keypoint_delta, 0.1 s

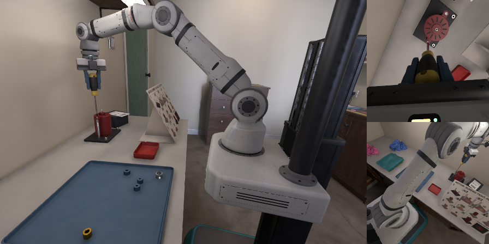R -408 115 800, 0 100 0, 82 0 58, 33. Base. Camera 1164, 2 31 95, 100 -6 0

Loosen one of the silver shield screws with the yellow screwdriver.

R500499500500501520499501480
